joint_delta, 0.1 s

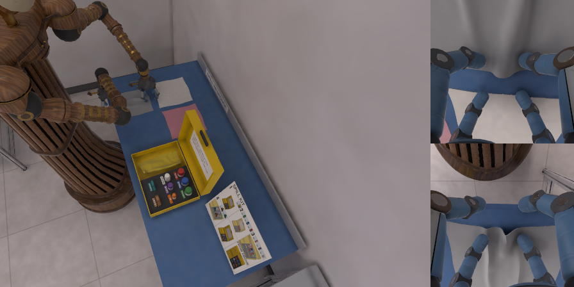R joints -29 50 -100 92 52 -90 55, 143 274 843, 2 -12 -99, 32 94 -11, 73, tips 0 -46 179, 45 0 179, 2 47 179, -46 0 178. L joints 95 71 -134 121 47 -60 24, 390 407 844, 9 -8 -99, -94 32 -12, 72, tips 0 46 179, 45 0 179, 0 -45 179, -46 0 179. Torso joints 514. Base. Camera 793 -830 2392, 6 50 -86, 99 7 11

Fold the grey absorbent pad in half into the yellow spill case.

R514504486511505500504498t500500500i500500500m498498500r500500500 L491488504501492492512499t500499500i500500500m500500500r500500500 B500500500
